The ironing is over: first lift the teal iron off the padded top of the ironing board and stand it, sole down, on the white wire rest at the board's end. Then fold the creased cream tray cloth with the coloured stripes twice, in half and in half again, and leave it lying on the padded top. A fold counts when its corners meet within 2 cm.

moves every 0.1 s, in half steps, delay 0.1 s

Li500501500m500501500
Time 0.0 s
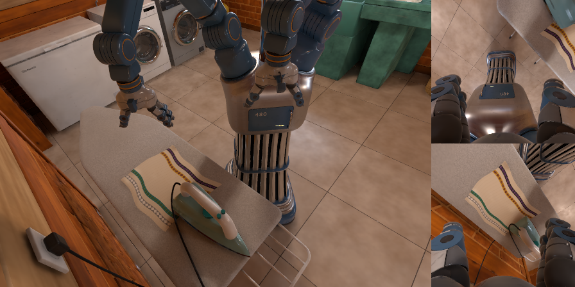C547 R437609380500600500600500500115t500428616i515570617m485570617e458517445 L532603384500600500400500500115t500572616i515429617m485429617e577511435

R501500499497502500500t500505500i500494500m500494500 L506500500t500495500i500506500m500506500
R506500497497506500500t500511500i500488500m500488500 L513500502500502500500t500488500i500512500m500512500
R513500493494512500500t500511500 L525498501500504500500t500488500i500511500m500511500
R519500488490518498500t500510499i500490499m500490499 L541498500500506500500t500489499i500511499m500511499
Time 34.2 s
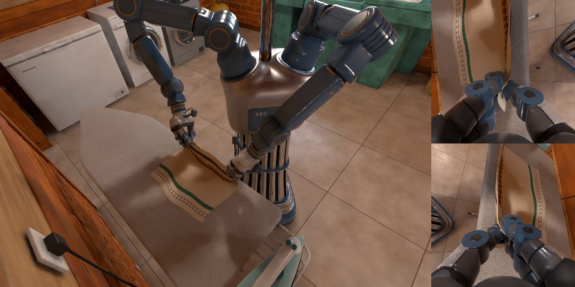C547 R456663409521568430437455437000t500493616i516507619m484508619e419561479 L501664365446584494563546563000t500508617i517495618m484494619e584566389

hold
hold
R497492497503500500500 L499490499501500499500
R492480491507500499500 L494478494503498494500e501496501
R485464484511498497500 L489464488506496492500e496486504
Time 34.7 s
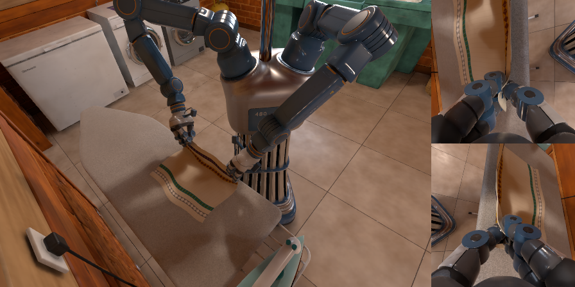C547 R456662409521569431437456436000t500493616i516507619m484508619e419560479 L501662364446584494563544563000t500508617i517494618m483494619e584566389

R479450478514498498500 L486450485507494487500e484476507
R472436474518498496500 L481438483509492483500e477470511
R471430470523498495500 L479430481510490482500e470470512
R468428469523496498500t500507495i499494497m501493497 L479426484509490483500e467472512
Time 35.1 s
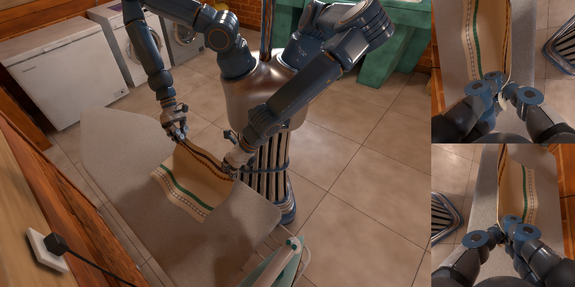C547 R451650403524577441437466430000t500493616i516507619m484508619e425547479 L497650361456590497564533569000t500508617i517494618m483494619e581561391

R468428467520494501500t500506496i499495497m501494497 L481428488509488483500
R471434464518490505500t500508495i499493497m501493497 L487434493506482483500
R476438463515484507500t500509494i499492496m501492496 L493436501502478487500
R478442460512480513500t500508495i499493497m501493497 L498442510499472490500
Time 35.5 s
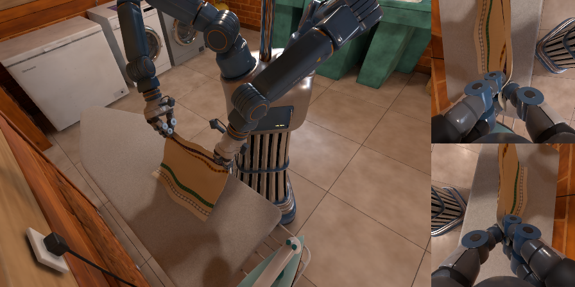C547 R444635395526586455442477422000t500493616i517507619m483507619e429541482 L494635358468595498558522578000t500508617i517494618m483494619e574554394

R480446458511476517500t500506496i498495497m501495497 L505446517497468489500
R480446458509472519500 L507448519496466490500t500490494i498507496m501508496
R479448457507472519500t500507496 L505448520496466490500t500489493i498509495m501509495
R480450458507474519500 L506450521496466490500t500488492i498510494m502510494
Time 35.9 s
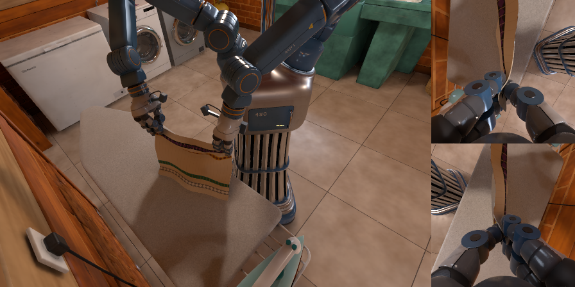C547 R439622386522592467462477410000t500492616i517506619m483506619e430537474 L495622362477597489539520590000t500508617i517495618m483494619e570541402

R481454460507472519500 L505454523496466490500t500486491i498511493m502511493
R490462460505472517500 L504462524497466491500t500484490i498513492m502513492
R498474460504472516500 L502472526497466491500t500483489i498514491m502514491
R505484462500470514500 L499484525497466494500t500487492i498511494m502511493
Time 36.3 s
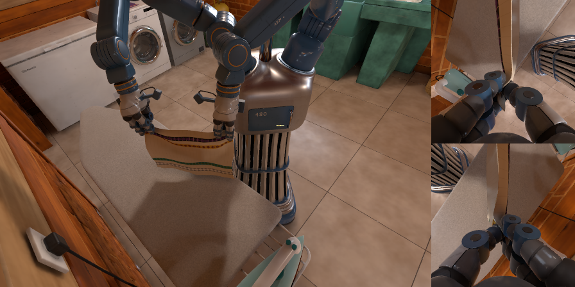C547 R436613377515596475485478404000t500493616i517506619m483506619e431536465 L496613367487597481515520597000t500507617i517495618m483494619e566531411

R511492462497468511500 L496492528499464496500t500489493i498509495m502510494
R515496464495468510500 L496496531499464496500t500491495i498507496m502508496
R518498464494468508500e488526470 L498498532499466496500m502509495e477492519
R519500462494468508500 L496500531499466496500
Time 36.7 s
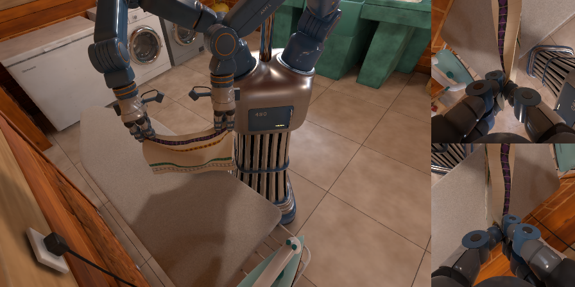C547 R439611368513596477511475404000t500493616i517506619m483506619e430539457 L495612374496597478489522597000t500507617i518495618m483493619e560527417

R519500462494468508500 L495500532499464496500
R519500465494468508500 L495500532500464494500
R518498464494468508500 L498500532502464496500
R518500464495468510500 L496500531500464497500
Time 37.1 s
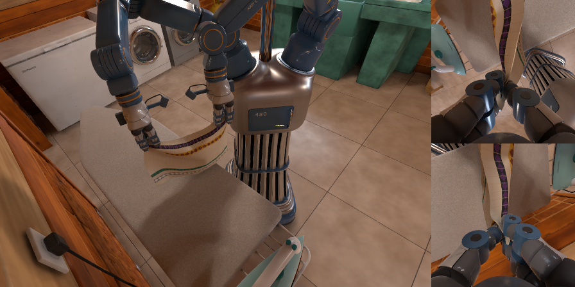C547 R443612360513596476536473411000t500493616i517506619m483506619e429545450 L494612381506597478463523590000t500506617i518495618m483493619e555525422

R519500462495468510500 L498500530499466496500
R518498464494470508500 L496500531499466496500
R516498468496472507500 L496500528499468496500
R513500473497476506500 L497500523500474497500
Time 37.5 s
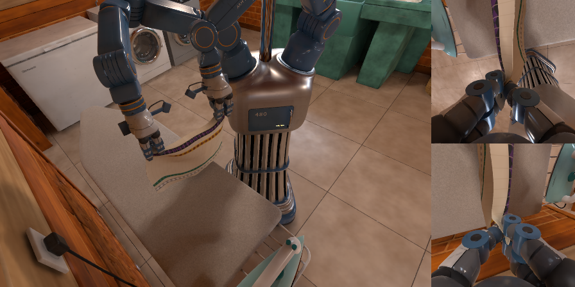C547 R447611351513596476558473424000t500493616i517506619m483506619e429549442 L493612387514597480441525577000t500506617i518495618m483493619e549525426

R512504478496482504500e499520479 L500504517499480499500
R512514483496490501500 L506514506497488497500
R512526486496494498500 L507526499497494494500
R513540485494498497500t500509495i498494497m502494497 L513542490496498493500t500490493i497508495m502510494
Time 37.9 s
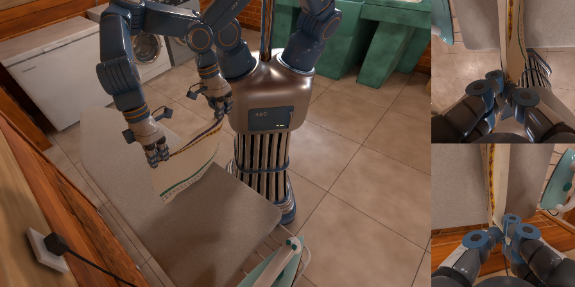C547 R450614347514596475568472432000t500493616i517506619m483506619e429553437 L493614390519596480432527568000t500506617i518495618m483493619e546525428

R516552482493500496500t500510494i498493496m502492496 L519554485494500494500t500489492i497510494m502512493
R520556478493500496500t500511492i498491495m502491495 L523556481494502494500t500487491i497511494m502513493
R523556475494502494500t500512491i498490494m502489494e496540479 L528558477496502496500t500486490i497511493m502514492e491522479
R526554472t500513490i498488493m502488493e501542472 L530558474497500497500t500484489i497512492m502515491
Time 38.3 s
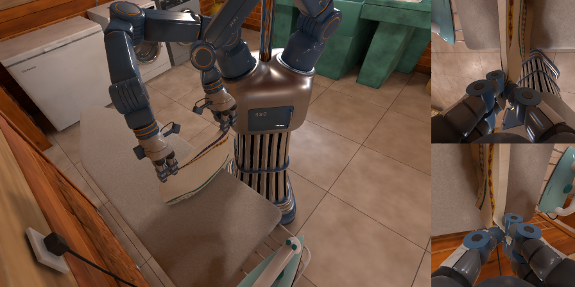C547 R454625342517594471567467434000t500494616i518507619m482506619e428559433 L497625386523594477433533567000t500507617i518496618m483494619e542529427

R529554470497500500500 L532554470t500484488i497513492
R531552468i497488493m503488493 L535554470
R531550468t500513491 L535552470
R526544472i497488493 L532546473
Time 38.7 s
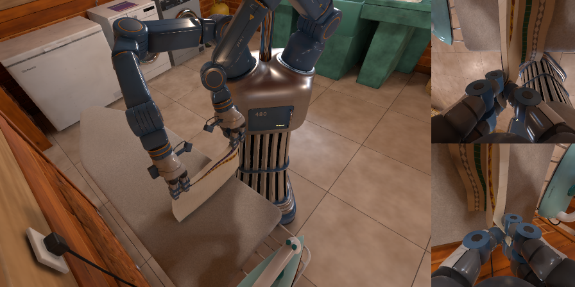C547 R461638336518594470567466434000t500495615i518506619m482505618e430567425 L504638379524594476433534566000t500507617i518496618m483494618e541534421

R522536477 L526538478
R516526485 L519528485
R510516490 L514518492
Rt500513491i497487493m504488493 L509510497
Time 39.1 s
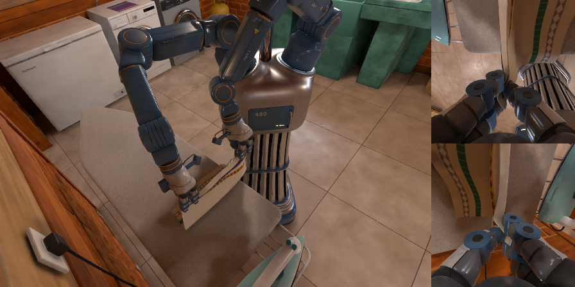C547 R466645331518594470567466434000t500495615i518506619m481505618e434573419 L509645374524594476433534566000t500507617i518496618m483495618e541539417

hold
hold
Rt500514490
R497498500i496488493m504488493
hold
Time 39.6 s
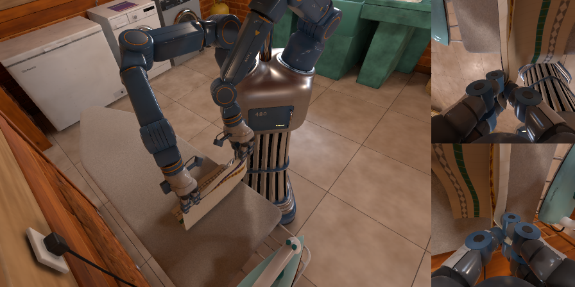C547 R466646331518594470567466434000t500496615i520504617m480504618e434573418 L509646374524594476433534566000t500507617i518496618m483495618e541539417

Ri495488493m505488493
hold
hold
hold
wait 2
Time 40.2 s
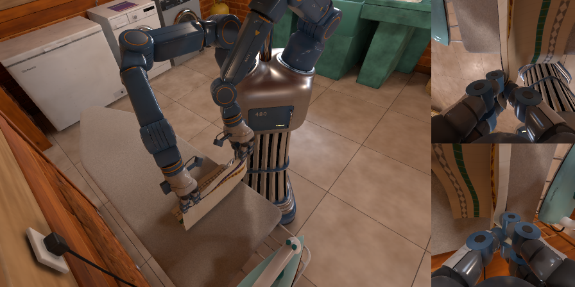C547 R466646331518594470567466434000t500497615i521503617m479502616e434574418 L509646374524594476433534566000t500507617i518496618m483495618e541539417

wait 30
L499500501
R493498498 L497498500
R490496495t500512491 L497498497
R490496493 L494500494
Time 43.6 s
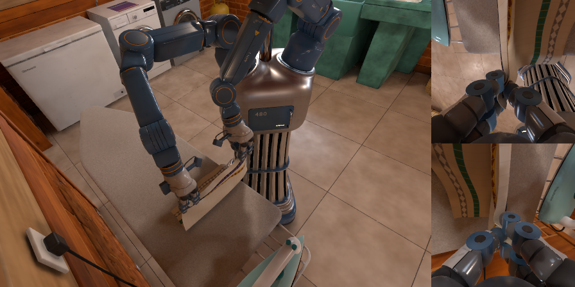C547 R466646330518594470567466434000t500498615i521503617m479501616e434574418 L509646373524594476433534566000t500507617i518496618m483495618e541540417

R489496491 L492500494
R489496491 L492498494
R492496494 L496498496
R494496497 L499500499
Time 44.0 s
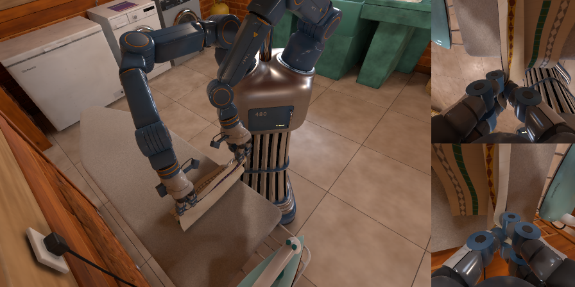C547 R464645328518594470567466434000t500498615i521503617m479501616e435574417 L507645371524594476433534566000t500507617i518496618m483495618e541541416

hold
hold
R497498500
hold
